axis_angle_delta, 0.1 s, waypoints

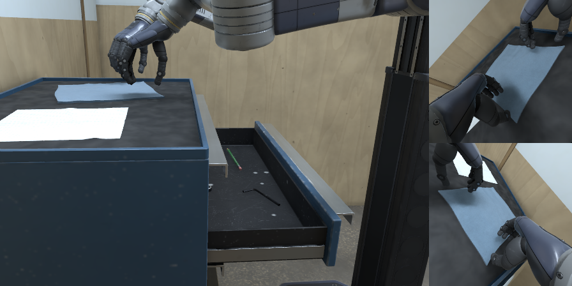R 605 -251 248, 3 3 -100, 74 67 4, 45, tips 15 17 124, 21 77 125, 4 77 126, -12 78 122, -27 80 109. L 551 -61 247, 4 0 -100, -99 14 -4, 45, tips 15 -17 124, 21 -77 125, 4 -77 126, -12 -78 122, -27 -79 109. Camera 471 818 373, -10 -95 -31, -100 9 2

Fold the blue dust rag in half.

right position: 0.1 -0.1 -0.9; rotation: -0.12 -0.81 0.57 0.3; gripper: 4.5; thumb: 0.0 0.0 0.0; index: 0.0 0.0 0.0; middle: 0.0 0.0 0.0; ring: 0.0 -0.1 0.0
left position: 0.0 0.0 -0.9; rotation: -0.36 0.58 0.73 0.6; gripper: 4.5; thumb: 0.0 0.0 0.0; index: 0.0 0.0 0.0; middle: 0.0 0.0 0.0; ring: 0.0 0.1 0.0; little: 0.0 -0.1 0.1
